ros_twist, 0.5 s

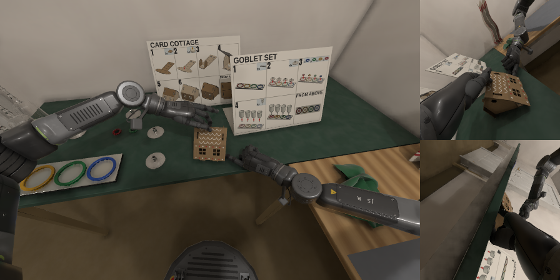R 505 -121 17, 97 10 -24, -10 99 2, 0, tips 32 79 95, 26 141 100, 5 40 64, -10 38 59, -22 37 55. L 522 83 92, 6 -33 -94, -16 93 -33, 0, tips 53 -100 82, 31 -102 125, 5 -105 125, -18 -144 98, -40 -122 87. Base. Head 3 40. Camera 162 4 472, 64 4 -77, 5 -100 -1

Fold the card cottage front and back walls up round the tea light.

right_twist: {linear: {x: -0.010, y: 0.003, z: 0.012}, angular: {x: -0.09, y: -0.05, z: 0.00}}
right_gripper: {position: 0.000}
right_thumb: {thumb_x: 0.000, thumb_y: 0.000, thumb_z: 0.000}
right_index: {index_x: 0.000, index_y: 0.000, index_z: 0.000}
right_middle: {middle_x: 0.000, middle_y: 0.000, middle_z: 0.000}
right_ring: {ring_x: 0.000, ring_y: 0.000, ring_z: 0.000}
right_little: {little_x: 0.000, little_y: 0.000, little_z: 0.000}
left_twist: {linear: {x: 0.000, y: 0.000, z: 0.000}, angular: {x: 0.00, y: 0.00, z: 0.00}}
left_gripper: {position: 0.000}
left_thumb: {thumb_x: 0.000, thumb_y: 0.000, thumb_z: 0.000}
left_index: {index_x: 0.000, index_y: 0.000, index_z: 0.000}
left_middle: {middle_x: -0.004, middle_y: 0.006, middle_z: -0.002}
left_ring: {ring_x: 0.000, ring_y: 0.000, ring_z: 0.000}
left_little: {little_x: 0.000, little_y: 0.000, little_z: 0.000}
cmd_vel: {linear: {x: 0.000, y: 0.000}, angular: {z: 0.000}}
head: {pan: 0.00, tilt: 0.00}
